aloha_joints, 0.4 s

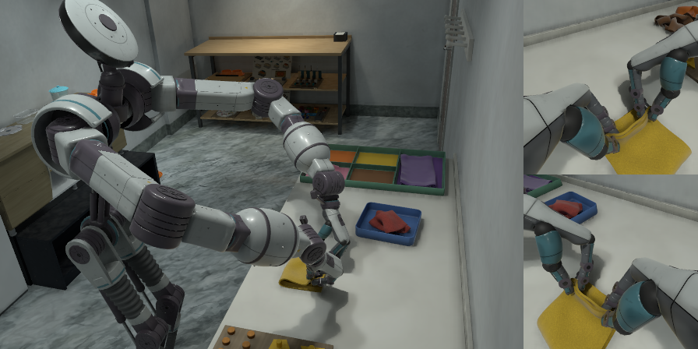R joints 101 40 -119 87 104 -32 35, 697 -116 43, -44 36 -82, 89 24 -38, 0, tips 23 44 154, 31 63 155, 6 60 154. L joints 96 28 -112 80 103 -38 32, 706 -18 44, -50 -28 -82, -84 39 38, 0, tips 22 -43 155, 30 -64 155, 5 -63 155. Torso joints 530. Base. Camera 842 -1306 1024, -21 87 -45, 98 20 -7
[1.684, 0.487, -1.952, 1.395, 1.800, -0.666, 0.564, 0.00, 0.022, -0.043, 0.155, 0.030, -0.064, 0.155, 0.005, -0.063, 0.155, 1.759, 0.706, -2.076, 1.521, 1.818, -0.564, 0.614, 0.00, 0.023, 0.044, 0.154, 0.031, 0.063, 0.155, 0.006, 0.060, 0.154, 0.530, 0.000, 0.000, 0.000]

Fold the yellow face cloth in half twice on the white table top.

[1.727, 0.508, -1.976, 1.454, 1.766, -0.639, 0.615, 0.00, 0.025, -0.082, 0.139, 0.029, -0.043, 0.145, 0.007, -0.051, 0.149, 1.814, 0.722, -2.114, 1.576, 1.778, -0.539, 0.663, 0.00, 0.025, 0.080, 0.140, 0.028, 0.040, 0.144, 0.007, 0.051, 0.149, 0.530, 0.000, 0.000, 0.000]
